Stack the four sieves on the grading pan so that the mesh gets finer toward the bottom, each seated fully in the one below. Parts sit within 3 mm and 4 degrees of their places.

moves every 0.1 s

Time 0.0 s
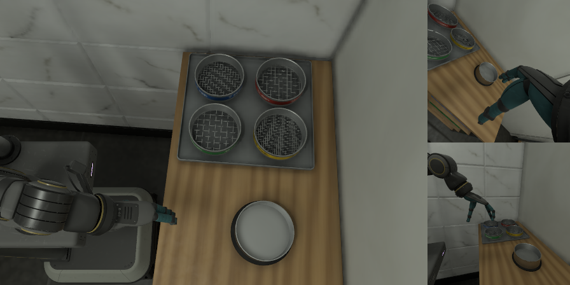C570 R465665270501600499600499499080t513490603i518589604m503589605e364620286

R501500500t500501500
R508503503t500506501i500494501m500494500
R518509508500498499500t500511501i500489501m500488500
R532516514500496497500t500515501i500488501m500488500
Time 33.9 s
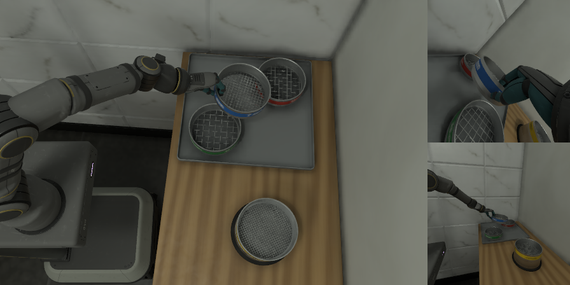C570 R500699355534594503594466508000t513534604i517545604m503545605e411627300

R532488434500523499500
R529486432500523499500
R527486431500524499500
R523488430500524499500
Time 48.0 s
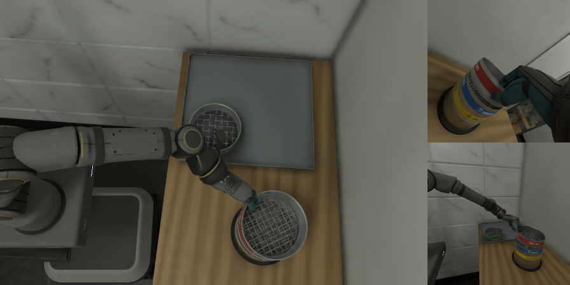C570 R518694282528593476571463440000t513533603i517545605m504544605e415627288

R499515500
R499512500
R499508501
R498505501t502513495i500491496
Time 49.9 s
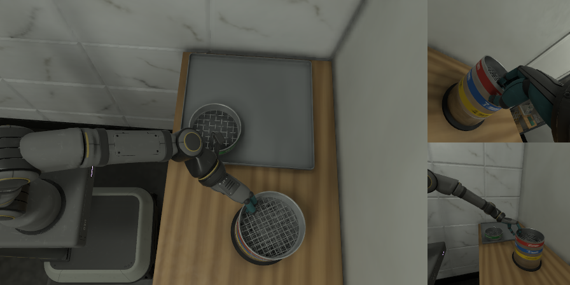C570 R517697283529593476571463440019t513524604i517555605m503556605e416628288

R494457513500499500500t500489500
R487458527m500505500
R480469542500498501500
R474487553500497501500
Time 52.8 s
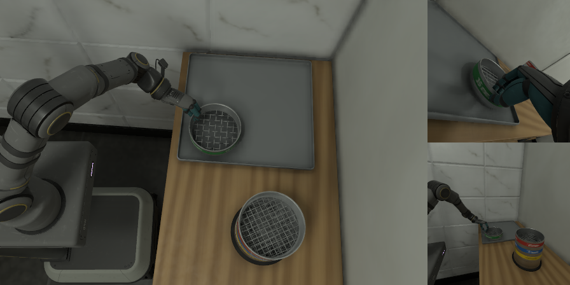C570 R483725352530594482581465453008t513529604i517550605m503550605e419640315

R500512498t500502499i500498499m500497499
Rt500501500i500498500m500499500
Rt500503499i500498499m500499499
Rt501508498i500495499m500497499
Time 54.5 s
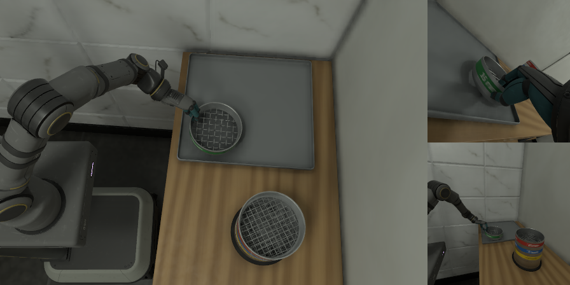C570 R483723352530594483581466453000t513534603i518545604m504545605e419638314

R506435491500501500500t502513495i499491496m500494497
R509429487500503500500
R513429478500505500500
R516432471500506500500
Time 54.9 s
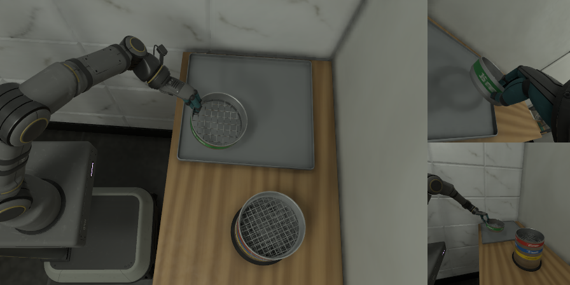C570 R485701349529594482580466451000t513534603i517545604m504546605e412630307

R519441462499507500500
R521449456499508500500
R525458449499509499500
R528463445500509499500
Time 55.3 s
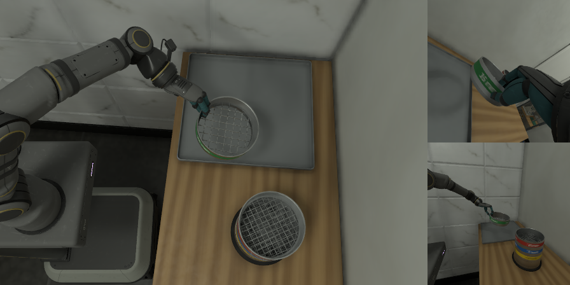C570 R492684336527594480576466445000t513534603i517545604m504546605e408625300

R530469441499509499500
R531474439499509499500
R532479438499509499500
R532483438499509499500
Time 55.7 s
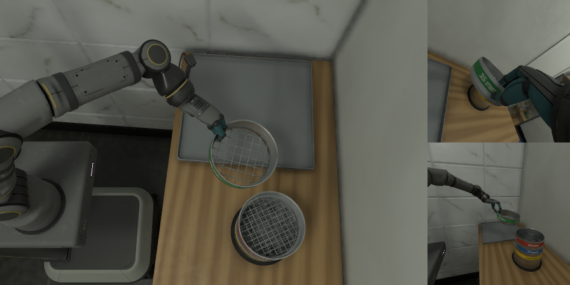C570 R501675316525594477570466437000t513534603i517545604m504546605e407624295

R533486438499509499500m500493496
R533490439499508498500
R532499440499507498500
R530508444499506498500
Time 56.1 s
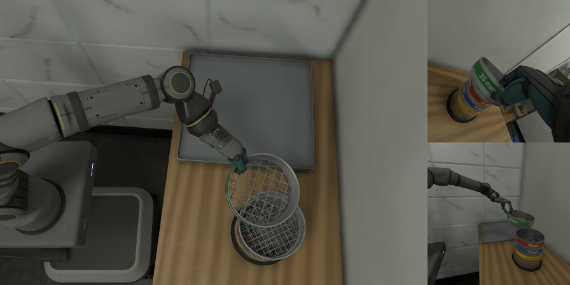C570 R512671297524594474563465431000t513534603i517545604m504545605e411625292

R523517456499505499500
R515521471
R507516486
hold
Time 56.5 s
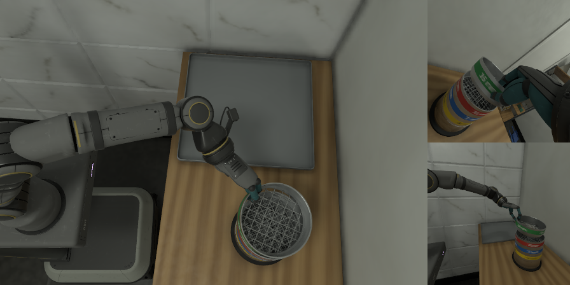C570 R518677285523593472560464428000t513534603i517545604m504545605e416628290

hold
R500500499
hold
hold
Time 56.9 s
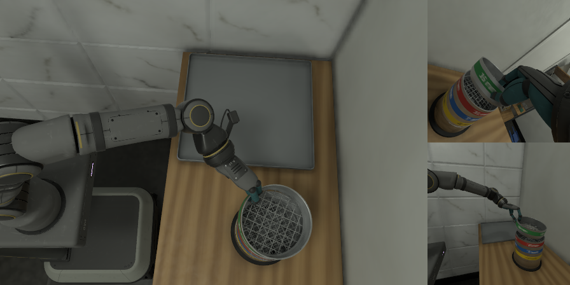C570 R518678285523593472560464429000t513534603i517545604m504545605e416628290

hold
R500504501499500499500
R500510501498500498500
R501516500t503512495
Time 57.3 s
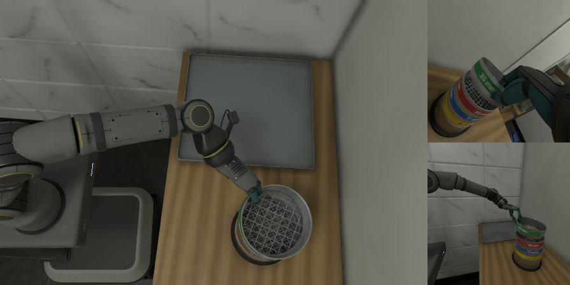C570 R518679285524593472560463429000t513534603i517545604m504545605e417628290

R502519498
R502519497499500499500
R502517498
R500513499
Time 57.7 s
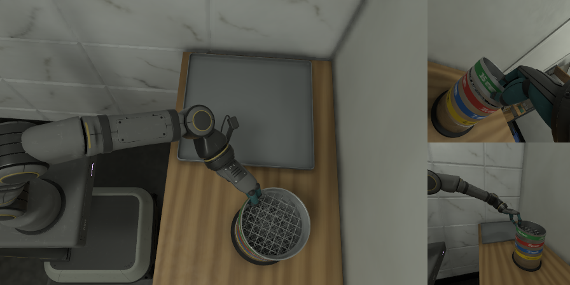C570 R519686284525592471559462429000t514534603i517545604m504545605e418629290

R499511500
R498509500
R499507502t502510496i500493497m500493496
hold
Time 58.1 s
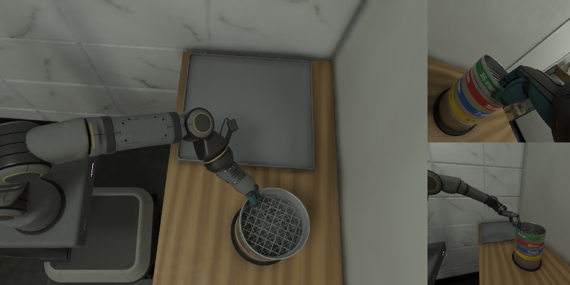C570 R519689285525592470559461429000t514536602i517543604m504544604e419630291

R499501501
Rt501510496
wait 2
R501499500
R502500499
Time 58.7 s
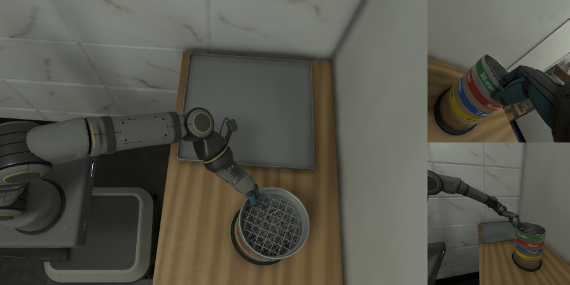C570 R519689285525592470559461429000t514535603i518545604m505545605e419630291

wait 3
R501501499t501508497i499494497m500494496
Rt500503499i500498499m500498499
Rt500499500i500501500m500501500
R501501499t500499500i500501500m500501500
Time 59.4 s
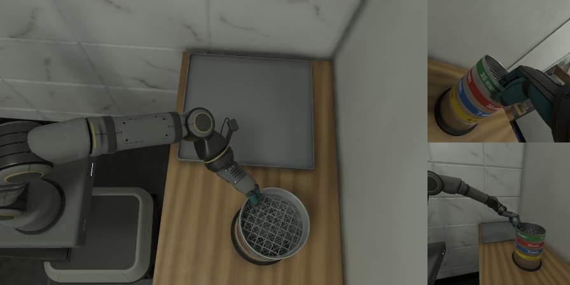C570 R519689285525592470559461429000t514534603i518546605m505546605e419630291

Rt500498500i500502500m500502500
Rt500498500i500502500m500502500
R501499499t500494500i500506500m500507500
R501496499t500485501i500512501m500513501
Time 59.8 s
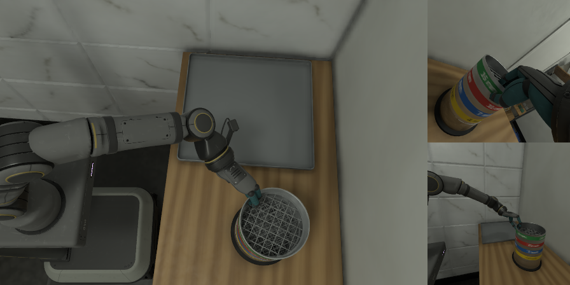C570 R519690285525592470559461429005t514531603i518548604m505549605e420630291

R501485499t499483501i500514501m499513500
R500473500t499488501m499510500
R495457505i500506500
R490448511
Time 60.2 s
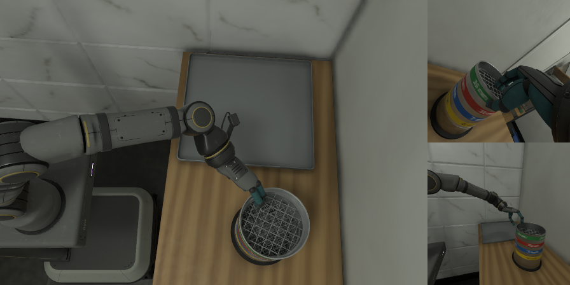C570 R519680286525592470559461429034t513516604i518562605m504562605e418629290

R480449522
R472457530
R470471531
R474482527
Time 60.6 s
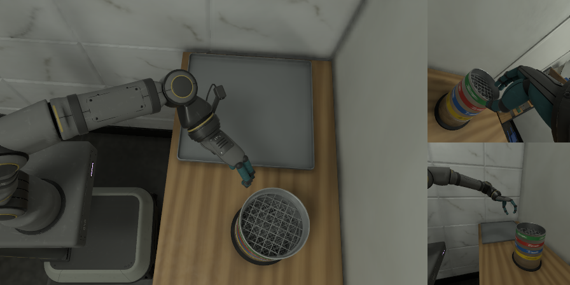C570 R510667295525592470559461430035t513515604i518563605m504563605e411625291

R484492516
hold
hold
R500500500
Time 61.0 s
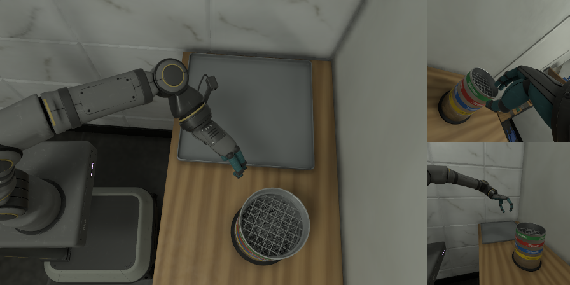C570 R508666298525592470559461429035t513515604i518563605m504563605e408624292

hold
hold
hold
hold
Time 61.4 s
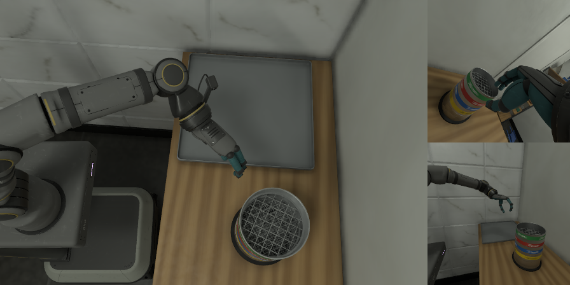C570 R508666298525592470559461429035t513515604i518563605m504563605e409624292

hold
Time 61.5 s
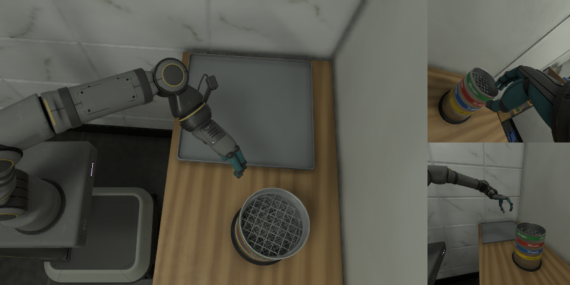C570 R508666298525592470559461429035t513515604i518563605m504563605e409624292

R501500499
hold
hold
hold
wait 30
done
